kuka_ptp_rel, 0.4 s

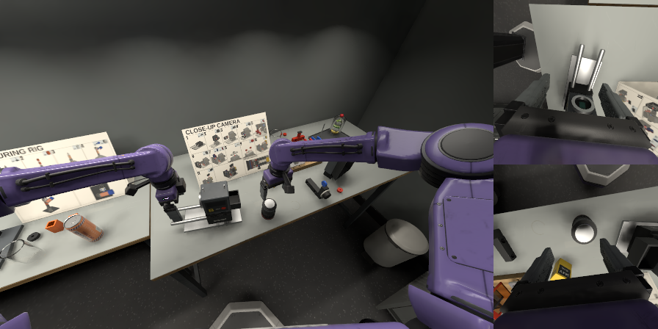R joints 121 27 48 98 -44 -73 53, 508 -128 999, 0 0 -100, -37 93 0, 88. L joints 127 54 51 118 -48 -89 1, 441 219 1039, -1 0 -100, 98 18 -1, 94. Torso joints 818. Base. Camera 131 -3 1537, 70 -3 -71, -4 -100 0

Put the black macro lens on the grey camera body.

R: PTP_REL {A1 -0.54, A2 -0.42, A3 0.31, A4 2.05, A5 -1.93, A6 1.34, A7 2.39}
L: PTP_REL {A1 0.12, A2 0.14, A3 -0.02, A4 0.15, A5 0.01, A6 -0.07, A7 0.06}
